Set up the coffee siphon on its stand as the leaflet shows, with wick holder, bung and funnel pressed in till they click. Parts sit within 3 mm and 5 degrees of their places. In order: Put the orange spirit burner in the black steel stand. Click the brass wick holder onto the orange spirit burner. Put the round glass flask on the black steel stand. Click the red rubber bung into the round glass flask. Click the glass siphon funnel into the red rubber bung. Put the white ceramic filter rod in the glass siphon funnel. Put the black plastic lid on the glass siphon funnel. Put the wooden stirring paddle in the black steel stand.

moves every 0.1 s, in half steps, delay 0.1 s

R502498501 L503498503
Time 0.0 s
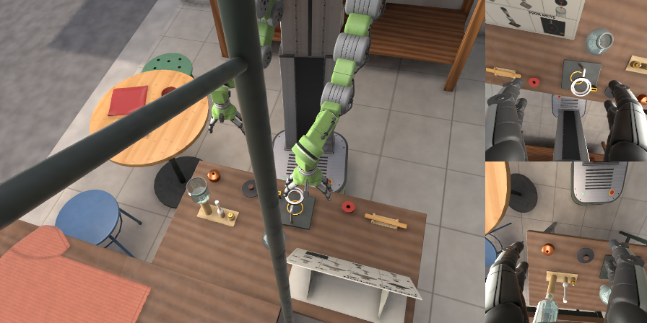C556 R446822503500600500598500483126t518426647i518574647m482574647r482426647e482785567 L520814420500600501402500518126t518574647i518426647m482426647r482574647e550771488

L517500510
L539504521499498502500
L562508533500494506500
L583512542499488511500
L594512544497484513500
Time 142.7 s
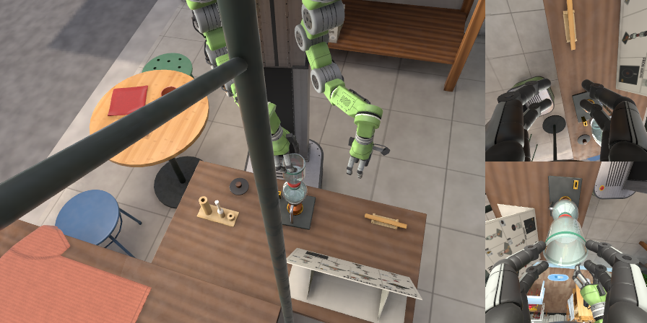C556 R506789438530595494517500598058t519462647i518536646m482536646r482463646e462760508 L568826448495599486451485414047t518531646i518468646m482468646r482532647e546786526

R456486512501492510500i500488500m500488500r500512500
R443504511500488515500t500502500i500499500m500499500r500501500
R437520506501486518500t500515498i500487496m500488496r500513496
R438530502499486521500t500502500i500498500m500498500r500502500
R442532499497486521500t500502500i500497501m500497501r500503501
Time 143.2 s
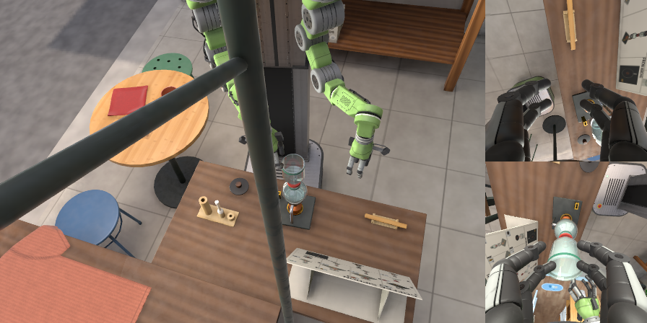C556 R493790439519598497508502600041t518465646i518522645m482522645r482478645e459756510 L568826448495599486451485414047t518531646i518468646m482468646r482532647e546786526

R437540496498484525500t500504501i500500502m500500502r500500502
R428546492497480530500t500512500
R424550493497480534500t500512500i500499500e493508512
R423552497495482535500t500504499i500493498m500493498r500507498e494514518
R424552503493484535500t500513496i500479492m500479492r500521492e494524524
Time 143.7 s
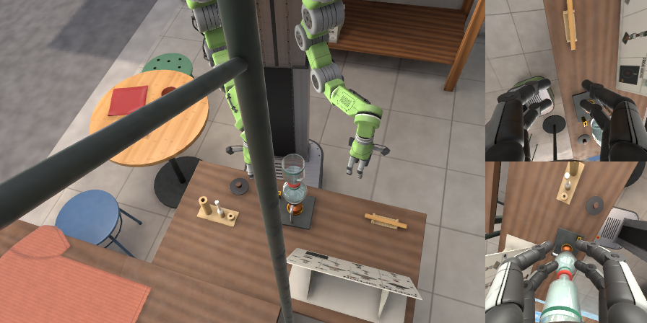C556 R474802437494600495491504599030t518474647i518521647m482521646r482479647e457757513 L568826448495599486451485414047t518531646i518468646m482468646r482532647e546785526

R425554507493484537500t500504500i500501500m500501500r500499500e494532526
R429554506493486537500t500507499i500496499m500495499r500505499e496532526
R431558506494486539500t500498502i500512504m500512504r500488504
R433564503494486539500
R433568503493486537500
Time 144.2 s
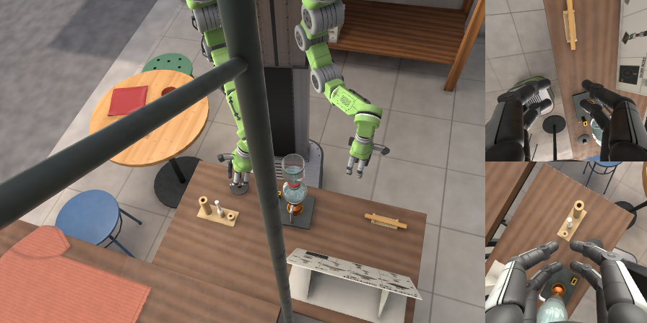C556 R454817438463592488475503597019t518481646i518516645m482516645r482484646e455764519 L568826448495599486451485414047t518531646i518468646m482468646r482532647e546786526

R434574501494488533500
R439576497493490529500
R453562496495494520500
R470542495495496512500
R484520496
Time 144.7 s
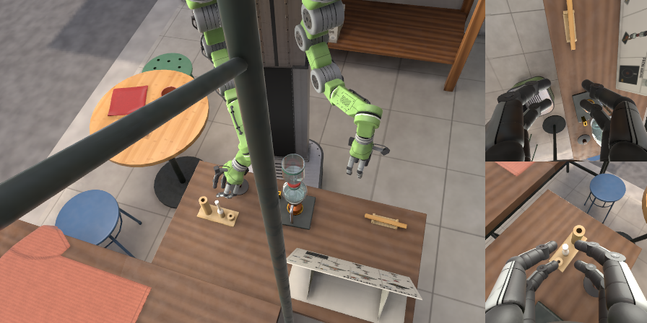C556 R438834437443580481467499594025t518479647i518521647m482521647r482479647e453775523 L568826448495599486451485414047t518531646i518468646m482468646r482532647e546786526

hold
hold
hold
hold
hold
hold
